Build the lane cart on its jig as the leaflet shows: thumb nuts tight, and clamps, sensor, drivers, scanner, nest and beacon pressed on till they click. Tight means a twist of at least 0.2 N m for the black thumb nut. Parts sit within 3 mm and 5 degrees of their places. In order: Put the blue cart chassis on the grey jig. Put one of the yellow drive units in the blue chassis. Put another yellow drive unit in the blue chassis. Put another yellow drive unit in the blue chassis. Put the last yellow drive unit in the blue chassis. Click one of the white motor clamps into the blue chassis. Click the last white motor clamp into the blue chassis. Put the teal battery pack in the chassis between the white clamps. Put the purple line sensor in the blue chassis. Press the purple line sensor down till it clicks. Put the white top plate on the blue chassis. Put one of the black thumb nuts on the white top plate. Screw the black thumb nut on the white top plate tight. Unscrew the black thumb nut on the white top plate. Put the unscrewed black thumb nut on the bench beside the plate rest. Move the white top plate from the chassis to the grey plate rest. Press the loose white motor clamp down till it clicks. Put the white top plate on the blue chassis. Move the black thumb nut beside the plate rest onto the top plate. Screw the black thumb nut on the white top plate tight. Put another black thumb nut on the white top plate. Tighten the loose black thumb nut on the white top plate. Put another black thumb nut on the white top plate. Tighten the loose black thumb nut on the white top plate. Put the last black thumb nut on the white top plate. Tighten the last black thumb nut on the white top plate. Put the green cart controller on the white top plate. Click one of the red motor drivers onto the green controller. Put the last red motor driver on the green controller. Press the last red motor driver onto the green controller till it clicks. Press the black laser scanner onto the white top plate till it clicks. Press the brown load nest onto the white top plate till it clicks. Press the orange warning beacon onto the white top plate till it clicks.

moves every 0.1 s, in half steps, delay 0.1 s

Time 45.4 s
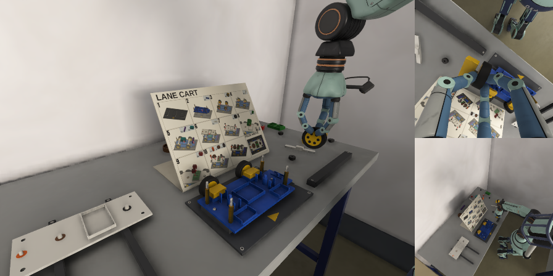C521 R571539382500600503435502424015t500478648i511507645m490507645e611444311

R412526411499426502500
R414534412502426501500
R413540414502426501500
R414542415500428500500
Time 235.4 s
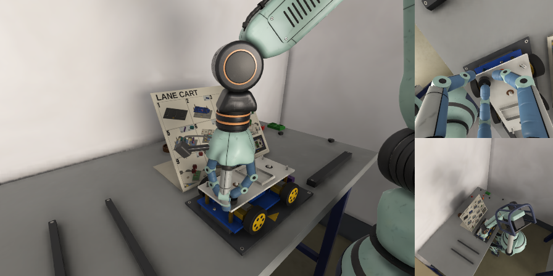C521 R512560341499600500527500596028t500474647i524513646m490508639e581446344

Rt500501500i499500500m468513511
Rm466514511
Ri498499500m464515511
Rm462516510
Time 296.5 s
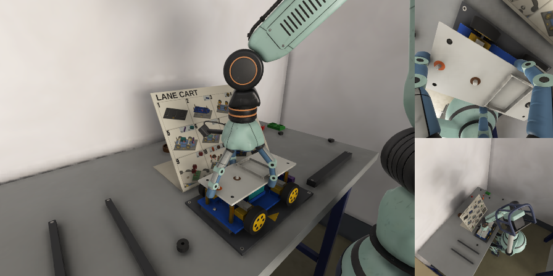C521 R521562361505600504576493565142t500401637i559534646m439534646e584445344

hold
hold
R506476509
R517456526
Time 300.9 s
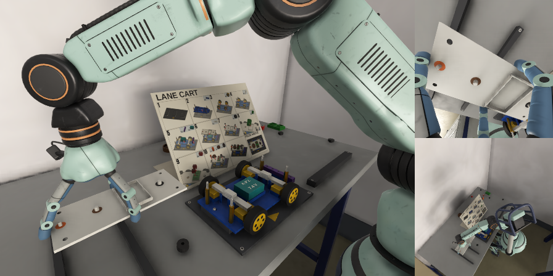C521 R447566335505600503576494565142t500401637i559534646m439534646e526476338

R452542464
R477536483
R491530496
R498524500
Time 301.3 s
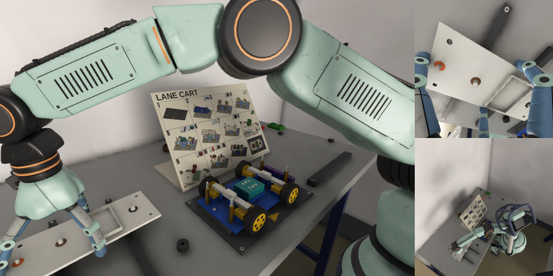C521 R436575326505600503576494565142t500401637i559534646m439534646e516490333

R500514500
hold
hold
R500500502
R500504500
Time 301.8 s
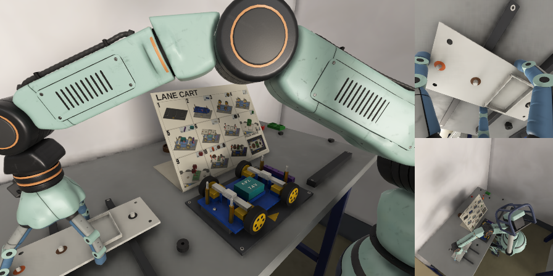C521 R436578326505600503576495565142t500401637i559534646m439534646e515491333

R502510500
R502512500
R500510500
R500510500
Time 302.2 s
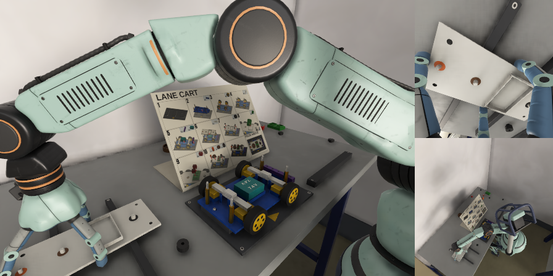C521 R436580326505600503576495565142t500401637i559534646m440534646e515491333

R500498500
hold
hold
hold
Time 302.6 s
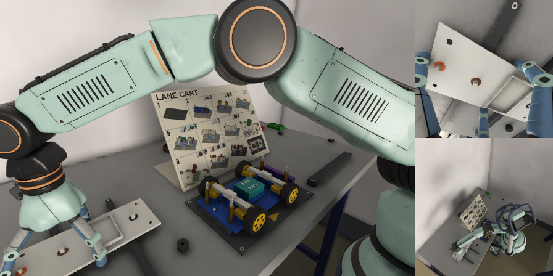C521 R436580326505600503576495565141t500401637i559534646m440534646e515492333

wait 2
R500500500t500502501i499499500m502499500
Rt500501500i499500500m501500500
R500498500t500498499i501501500m499501500
Rt500496498i502502501m497502501
Rt500495496i510507500m489507500
Rt500491491i524515490m477514491
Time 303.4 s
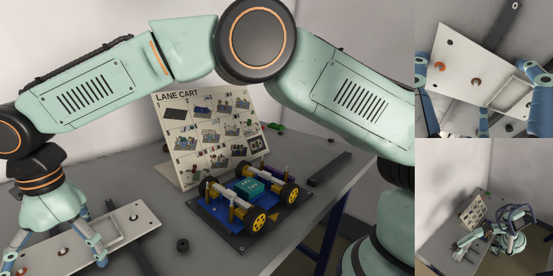C521 R436580326505600503576495565142t500399636i562535646m437535646e515492333

Rt500490489i528516484m474516484
Rt500496495i520511487m482511487
Rt500503501
Rt500503502
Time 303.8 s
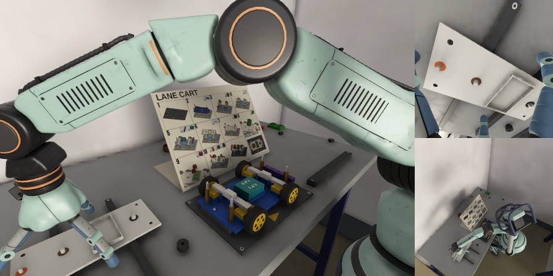C521 R436580326505600503576494565142t500391628i589551634m412551634e515492333

hold
hold
R500498500t500501501
R500496500
R498488500
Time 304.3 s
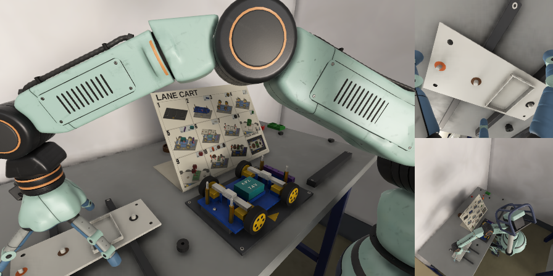C521 R436580326505600503576494565142t500394630i592553632m409553632e515492333

R498476500
R498466500
R498466498
R500472498
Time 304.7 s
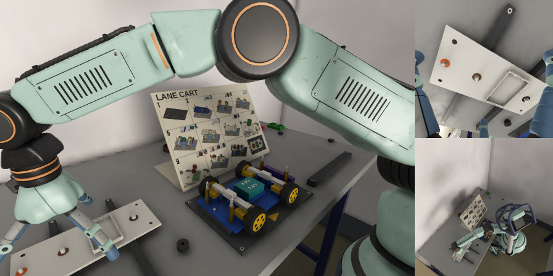C521 R435575326505600503576495565142t500395630i592553632m409553632e516490333

R500484500
hold
hold
R511480508t500505504i496498502m504498502
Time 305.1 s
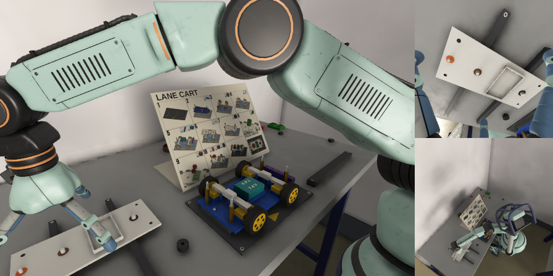C521 R435571326505600503576495565142t500395630i592553632m409553632e516489333

R527456520t500512510i490494508m510494508
R555448540t500512510i490494508m510494508
R582450559498500502500t500512509i491495507m509495507
R596456572t500513508i487493509m513493509
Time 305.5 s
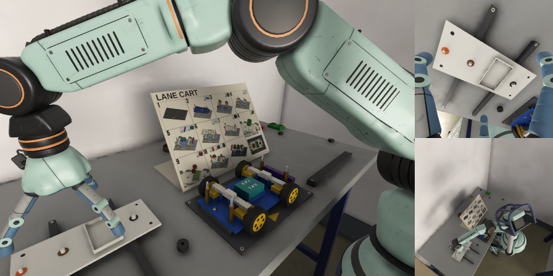C521 R442564331504600503576495565142t500405639i584548638m416548638e523480336

R601462576t500511506i487493507m512493507
R603468578t500510503i488493505m511493505
R606472583t500507501i489494502m511494502
R609476587t500505500i489494501m511494501
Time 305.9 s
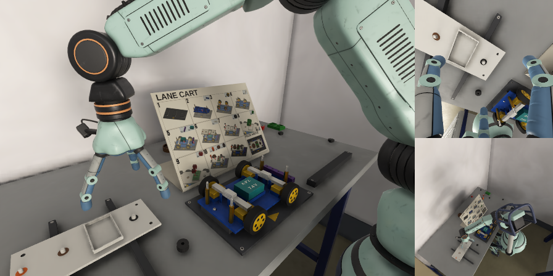C521 R466555349503600502576497565142t500420647i568539647m431540647e548459346

R607482585t500503500i490494500m510494500
R607486587t500504500i491495500m509495500
R606490589500500498500t500509500i491495500m509495500
R606494591t500510500i490495500m509495500
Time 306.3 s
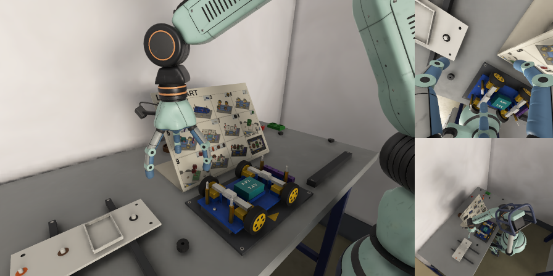C521 R487551366503600502576497565122t500425647i557533647m443533647e562452349

R608498593t500510500i491495500m509495500
R604500590t500509500i491494500m509495500
R602500590500500500500t500508500i490494500m510494500
R602500590t500508500i490494500m510494500
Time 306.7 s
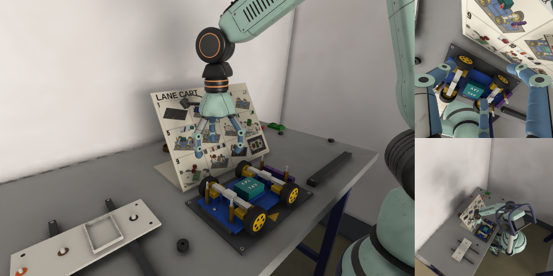C521 R510551385503600501576497565097t500438647i546527647m453527647e576448349

R604500592t500509500i490494500m510494500
R604502590t500509500i490494500m510494500
R604500592t500509500i489494500m511494500
R604500592t500511500i489494500m511494500
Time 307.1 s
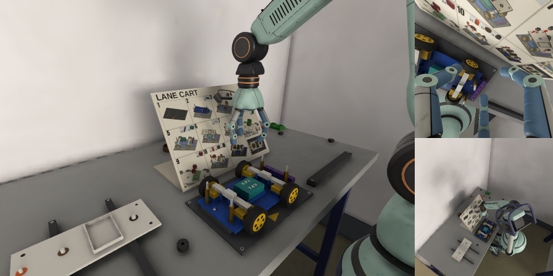C521 R533551405501600501576498565071t500449647i535520647m465520647e582446348

R606500593t500512499i489494499m511494499
R604500590t500513499i495497499m505497499
R603502588500500498500t500513500i496498500m505497500
R591502574t500512500i498499500
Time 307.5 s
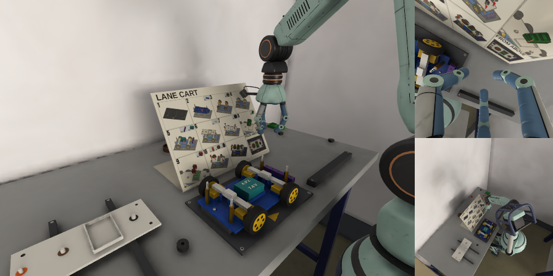C521 R555551424501600501576498565044t500463646i523513646m477514647e582447352

R573502554t500503499i494497498m506497498
R543500519502500500500t500513494i481489490m519489490
R511500484t500504499i496497498m505497498
R476500446t500512497i489494495m511493495
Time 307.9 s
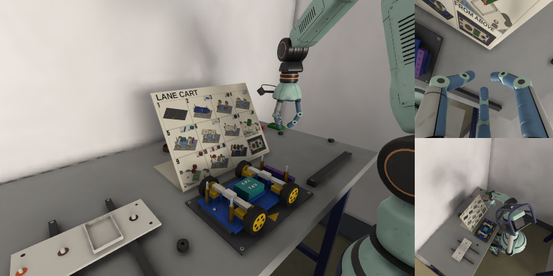C521 R571551435501600500576499565024t500475645i515509644m485509644e583449358

R447500420t500497503i511506505m489506505
R430498404
R423498397t500494503
R418500390498500502500
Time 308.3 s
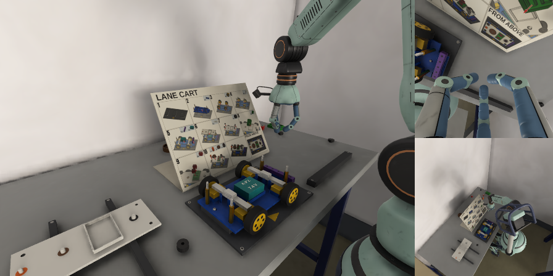C521 R561551419501600502576498565023t500478645i516509645m484509645e584446347

R416500389
R416498389
R416498391
R416500391
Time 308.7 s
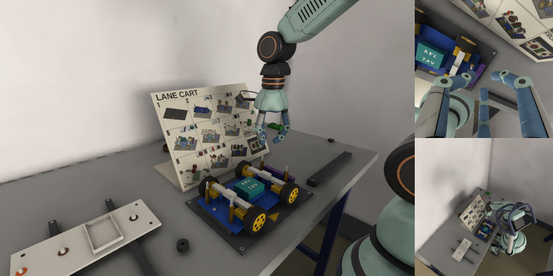C521 R541551392502600502576498565032t500476647i521512646m480512646e593444337

R414500389
R416504391495500503500
R416510391
R431524408
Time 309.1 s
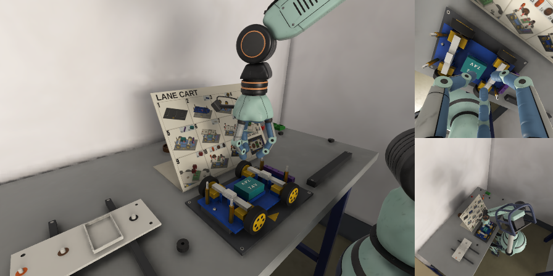C521 R526551371501600501576498566032t500476647i521512646m479512646e593444340

R447536430
R471536463
R488528487
R496516497
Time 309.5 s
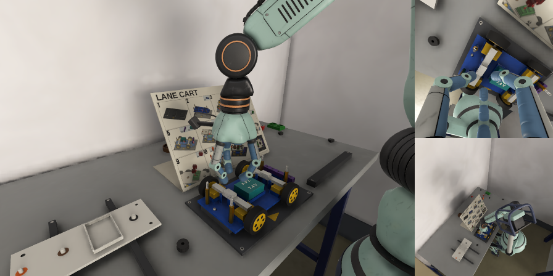C521 R514557356501600501576499566032t500476647i521512646m479512646e584445344

hold
hold
hold
hold
Rt500505500i497498501m504498501
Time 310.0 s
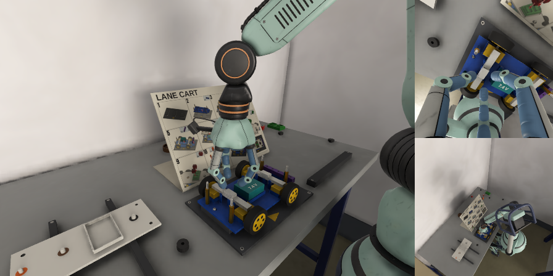C521 R514559355500600500576500565032t500476647i521512646m479512646e583445344

R498502500
Rt500505500i496498500m504498500
Rt500505500i495497500m506497500
Rt500505500i495497500m505497500
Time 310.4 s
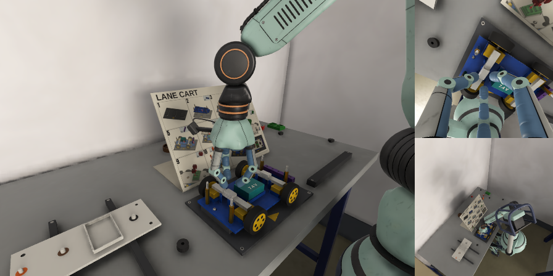C521 R514560355500600500576500565023t500481647i518510647m483510647e582446344

Rt500505500i495497500m505497500
Rt500505500i495497500m506497500
Rt500505500i495497500m506497500
Rt500505500i495497500m506497500
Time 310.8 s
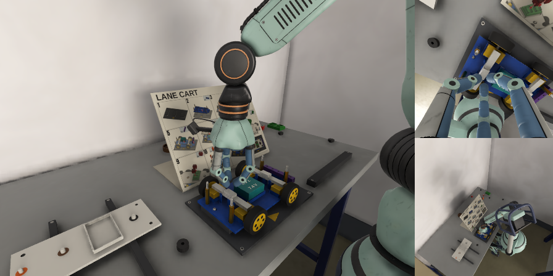C521 R514560355500600500576500565009t500488647i512507647m489506647e583446344

Rt500505500i494497499m506496499
Rt500505500i494497499
Rt500504498i494497497m506496496
R502510500t500509496i489494494m512493493
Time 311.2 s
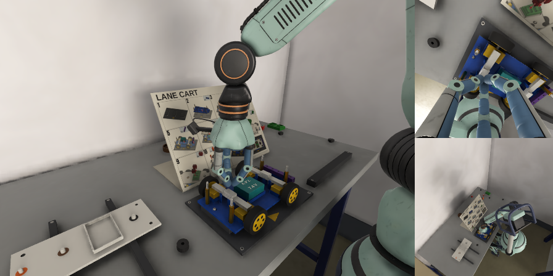C521 R514560355500600500576500565000t500492647i507504647m494504648e583446344

R504524501t500505497i494497496m507495496
R504526501i494497497m507496497
hold
hold
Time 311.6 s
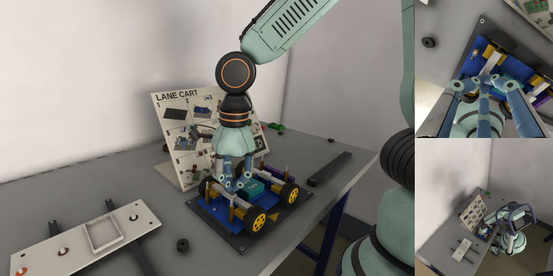C521 R514564356500600500576500565000t500493647i507504647m494504648e580446345

Ri494497497
hold
R500504500
R500508500t500504498m506496496
R500510500i495497497
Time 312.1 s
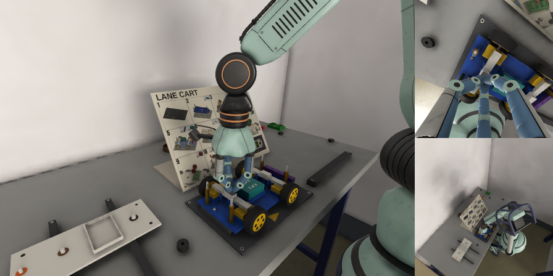C521 R514564356500600500576500565000t500493647i507504647m494504648e580446345

R500512500
R498514500m506497497
R498518500t500517490i479488485m522488484
R498522500t500528479i466480467m535480466
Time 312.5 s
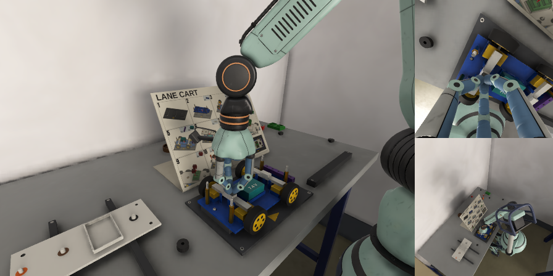C521 R515565356500600500576500565000t500493647i507504647m494504647e579446345

R498526500t500535471i460477455m541476453
R498502502t500534473i461478456m540476455
R498500502t500533473i461478457
hold
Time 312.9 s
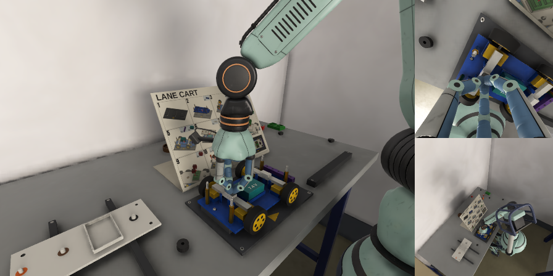C521 R514565355500600500576500565000t500495645i506503645m496504646e579446345

hold
hold
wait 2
R500494500t500530476i463479461m537478459
R500486500t500525481i469482469m532481468
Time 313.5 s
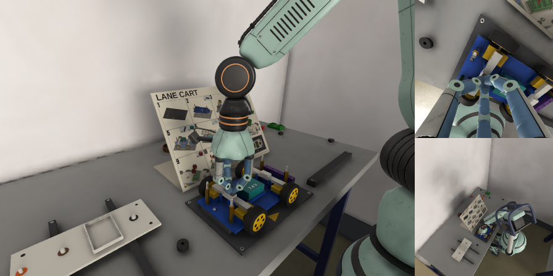C521 R514565356500600500576500565000t500495645i506503645m496503646e579446345

R500482500t500519486i475485478m527485477
R500484500t500513491i482488486m520489485
Rt500507495i490493492m512493492
R500498500t500501499i498498498m503498498
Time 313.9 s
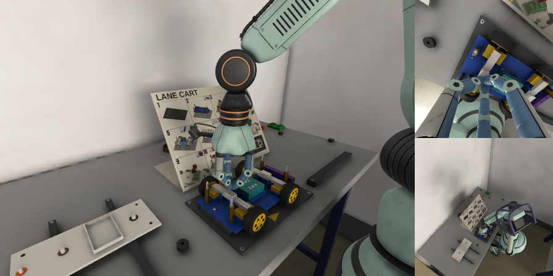C521 R514562356500600500576500565000t500494645i506502646m496503646e581446345

Rt500501499i499499499m502499499
Rm503499498
R500494500t500500499i499499499m502499499
R502470502t500477506i520511506m480512506
R505446507t500432502i560534502m439536503
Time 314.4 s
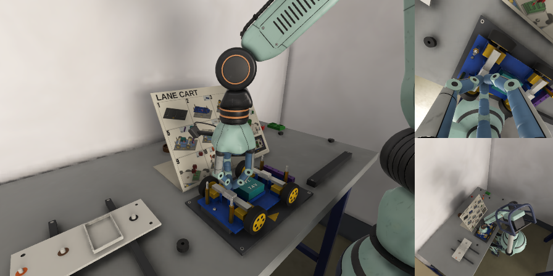C521 R514562356500600500576500565000t500491646i508503646m495504646e582446345

R523442529502500500500t500409485i578546489m421546489
R542454555t500433481i566539478m433538478
R559474579t500464480m462521478
R572492598
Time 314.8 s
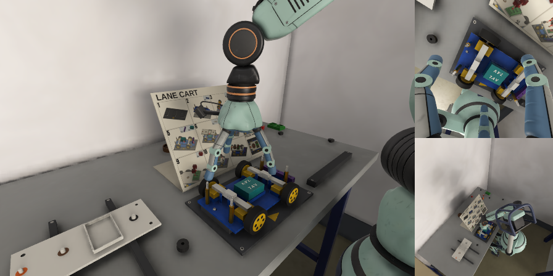C521 R519551362499600500576500565142t500405639i581545643m423546644e592444342

R584500611t500496496i505504494
R587502614t500497497
R590502618503500496500t500500499i503503496m500500499
R588502618
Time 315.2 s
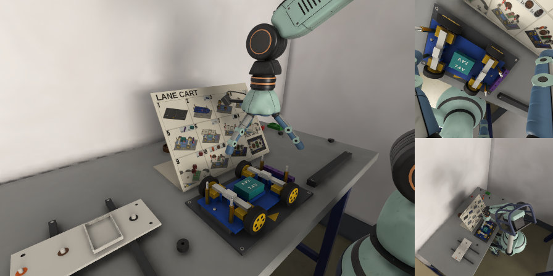C521 R536549385499600500576501565142t500393630i590551635m407554631e594444336

R588502618t500501500
R590502618t500501500i503502496
R590502620i503502496
R590502620503502496500i503502496
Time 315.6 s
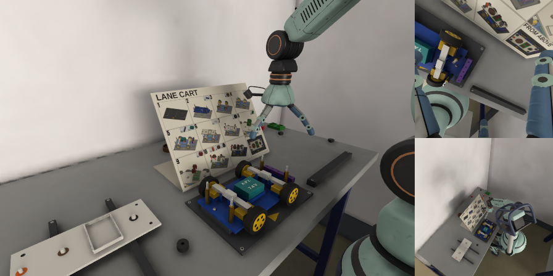C521 R555549410499600500575501566142t500394630i590551635m407554631e587445341

R584502611i503502495
R574502599505500497500
R548502575
R520502545503500496500
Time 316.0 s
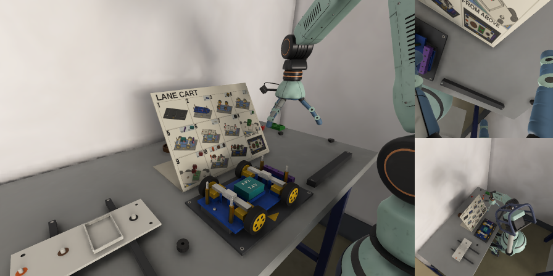C521 R573549434500600501576500565142t500394629i591552634m407554631e584448357

R477502502
R440502463503500496500
R412500431
R401500417
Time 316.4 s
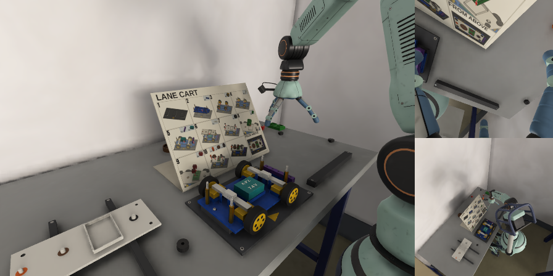C521 R569550436502600502576497565142t500394629i591552632m407554631e583449358

R392500409
R388500406
R388500406500500500500
R389500404
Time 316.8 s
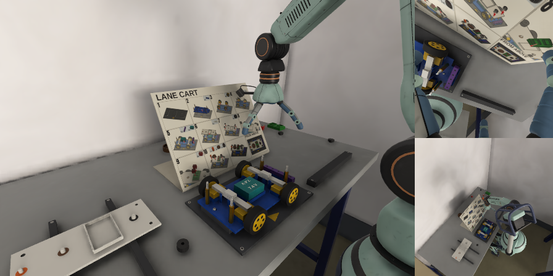C521 R546549417503600503576496565142t500394629i591552632m407554631e583446348

R389500404
R388500406
R387500404
R388502406
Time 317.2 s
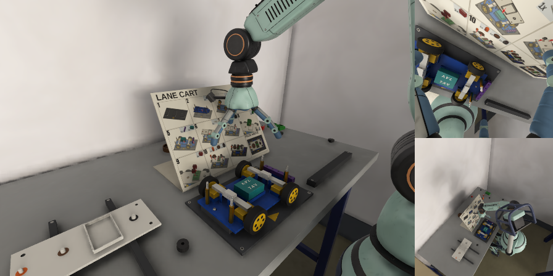C521 R522549396504600504576494565142t500394629i591552632m407554631e581446347

R389502404500500502500
R387502404
R385502403
R386504406498500500500
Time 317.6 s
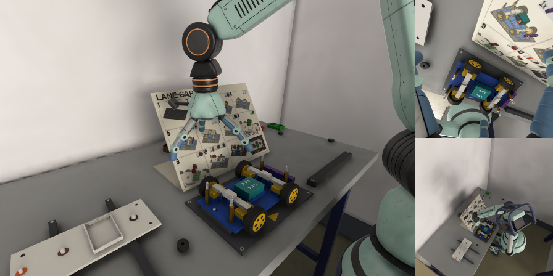C521 R498549375504600505576494565142t500394629i591552632m407554631e570449349

R385508405
R384514407
R382520409
R381524411
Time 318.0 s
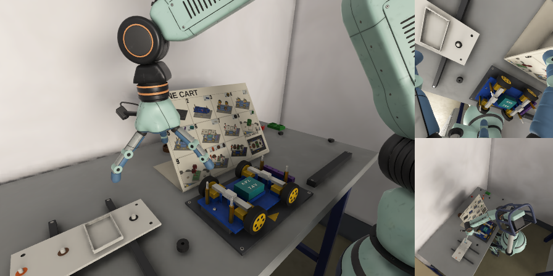C521 R474550354505600505576493565142t500394629i591552632m407554631e551457346

R381528413500500502500
R386532418
R397534424500500500500
R415532438
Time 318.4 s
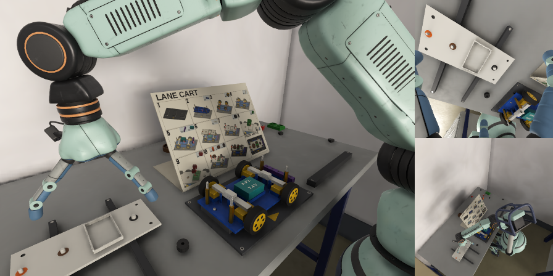C521 R448556335505600505576493565142t500394629i591552632m407554631e529473338

R443528460
R469524480
R487514493
hold
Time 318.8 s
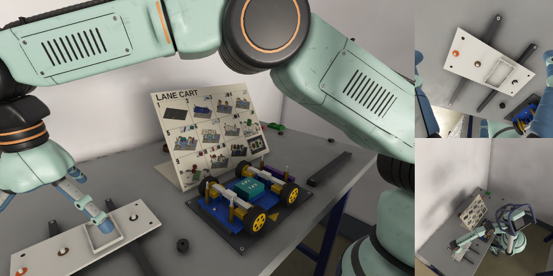C521 R435561326506600505576492565142t500394629i591552632m407554631e517488331

hold
hold
hold
R502530502
R503558505
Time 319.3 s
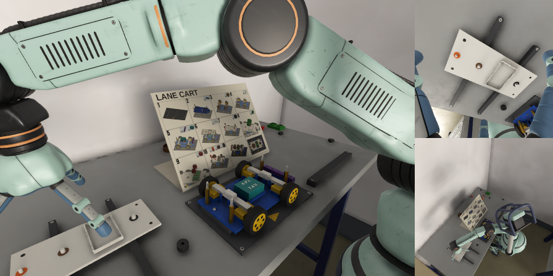C521 R435562326505600505576493565142t500394629i591552632m407554631e517488331

R505570505498500500500
R505568505
R504552503
R502530500500498502500
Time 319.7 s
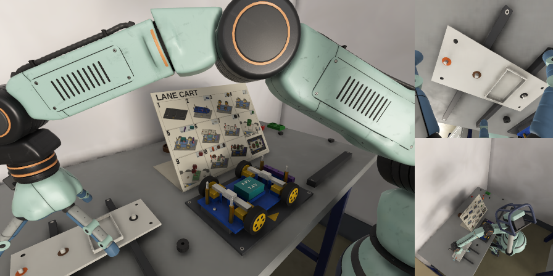C521 R436576327505600504576493565142t500394629i591552632m407554631e516491332

R500514500
hold
hold
R500500500
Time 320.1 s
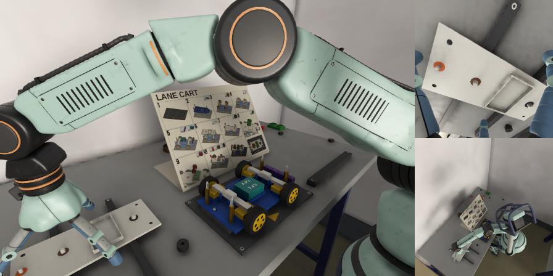C521 R436580327505600504575494566142t500394629i591552632m407554631e515492333

Rt500499501i495497505m505497505
Rt500508508i486492511m516490513
Ri478488513m521488513
Rt500507506i481489510m517490510
Ri486492506m512493505
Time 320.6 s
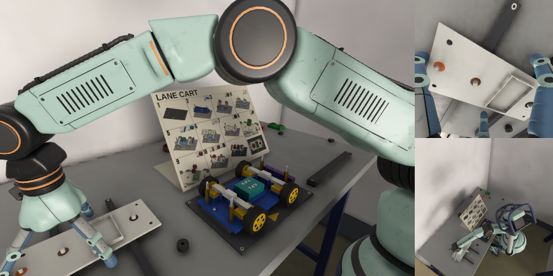C521 R436580327504600504575494566142t500401637i572542644m426543644e515491333

Rt500503502i489493503m511494503
Rt500504503i491495502m509495502
Ri492496500m508495501
Rt500502501i494497500m508495500
